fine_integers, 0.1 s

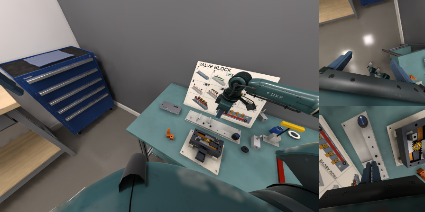R 412 -389 960, 0 0 -100, -63 77 -1, 4. L 403 400 1210, 24 8 -97, 34 -94 0, 110. Base. Head -10 45. Camera 109 -14 1394, 70 -12 -71, -17 -98 0
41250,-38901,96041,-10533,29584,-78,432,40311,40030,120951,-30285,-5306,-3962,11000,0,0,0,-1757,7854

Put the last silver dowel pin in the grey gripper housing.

39828,-34382,96541,-13226,28561,-8,32,40331,40006,120954,-30285,-5306,-3962,11000,2,0,0,-1749,7852
